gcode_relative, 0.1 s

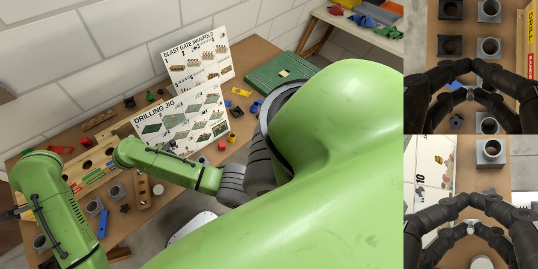R 365 -115 137, 0 -44 -90, -100 0 0, 0, tips 19 -7 146, 18 4 146, -18 9 147, -18 -9 147. L 400 275 214, 0 44 -90, 100 0 0, 0, tips 18 6 146, 18 -5 146, -18 -9 147, -18 9 147. Base. Camera 85 -38 814, 40 -31 -86, -61 -79 0

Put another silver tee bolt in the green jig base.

T2 G91 G1 X0.0 Y0.0 Z0.0 A0.0 B0.0 C0.0 S0.3
M100 (base) 0.0 -12.0 -0.1
